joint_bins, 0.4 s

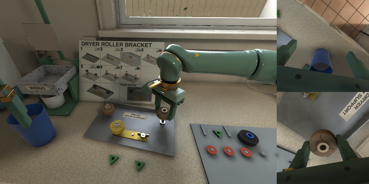R joints 111 50 -99 108 -117 105 -86, 479 -231 976, 0 0 -100, 94 35 0, 57. L joints 131 47 -94 113 159 -123 110, 417 201 1125, 0 0 -100, 0 100 0, 110. Torso joints 280. Base. Head -18 36. Camera 173 -27 1331, 77 -25 -59, -31 -95 0

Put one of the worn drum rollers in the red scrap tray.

136 127 130 127 132 136 124 108 128 128 128 128 128 128 128 255 128 128 128 128 128 128
